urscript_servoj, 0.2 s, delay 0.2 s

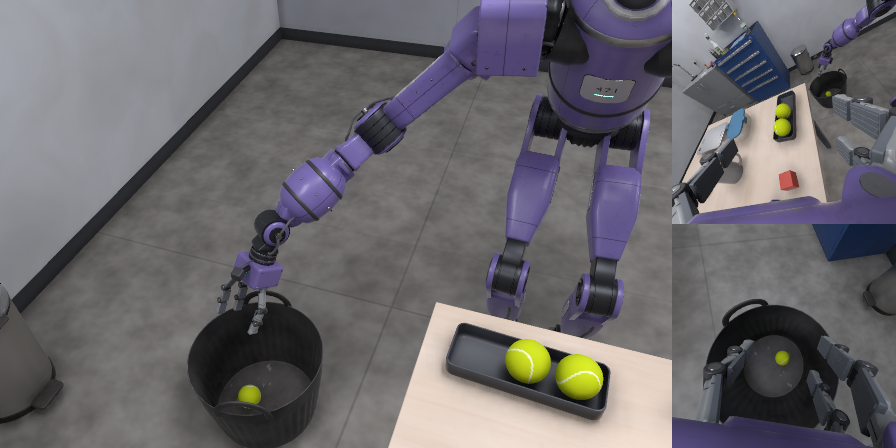R joints 25 43 21 48 -120 32 -20, 436 -694 411, 46 -23 -86, -45 -90 0, 86. L joints 26 76 26 127 118 -61 122, 496 177 976, 29 -82 -49, -93 -12 -35, 128. Torso joints 292. Camera 1206 -90 1563, -68 -29 -67, -35 93 -5
servoj([0.4402, 0.7503, 0.3608, 0.8385, -2.0988, 0.5576, -0.3485]) # right
rq_move(84) # right
servoj([0.4538, 1.3197, 0.4606, 2.2097, 2.0511, -1.0630, 2.1253]) # left
rq_move(0) # left
set_torso([0.292])

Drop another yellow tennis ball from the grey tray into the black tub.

servoj([0.2755, 0.7290, 0.3811, 1.3153, -2.3339, 0.7604, -0.0217]) # right
